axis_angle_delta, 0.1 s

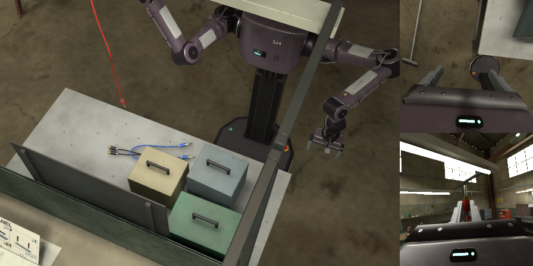R 450 -621 964, 70 -54 47, -61 -79 0, 17. L 429 362 329, 0 0 -100, 0 -100 0, 110. Base. Camera 1547 256 2046, -49 -20 -85, -38 92 0

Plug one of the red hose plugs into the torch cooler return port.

right position: -0.3 -1.5 0.0; rotation: 0.00 0.00 -1.00 1.4; gripper: 0.0
left position: 0.0 0.0 0.0
base: 0.0 0.0 0.0
